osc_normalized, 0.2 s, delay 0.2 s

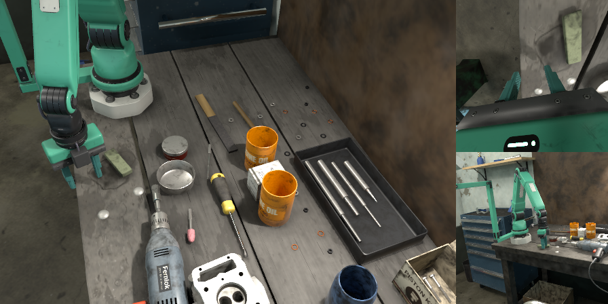R 306 -122 46, 0 0 -100, -28 96 0, 50. Camera 973 -30 771, -65 24 -72, 31 95 3

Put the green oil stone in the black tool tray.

[-0.144, 0.186, -0.025, 0.002, 0.004, 0.058, 0.09]
